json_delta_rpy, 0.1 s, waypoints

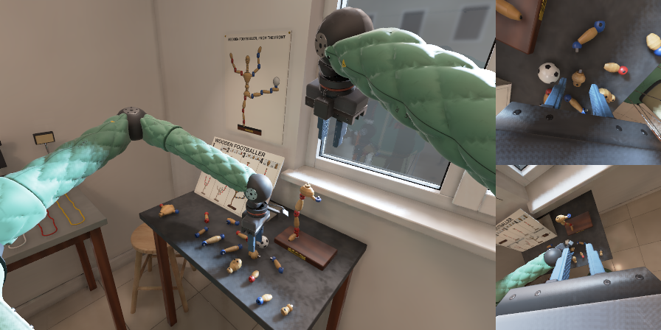R 726 -177 475, 39 16 -91, -8 -97 -21, 29. L 713 19 65, 0 0 -100, -96 -27 0, 45. Camera 216 -413 630, 66 63 -39, 70 -72 2

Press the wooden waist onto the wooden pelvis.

{"right": {"position": {"x": 0.0, "y": 0.3, "z": 0.1}, "rotation": {"roll": -0.2, "pitch": -0.6, "yaw": 0.0}}, "left": {"position": {"x": -0.9, "y": 1.0, "z": -2.2}, "rotation": {"roll": -0.1, "pitch": -0.5, "yaw": 0.3}, "grip": 0.40}}
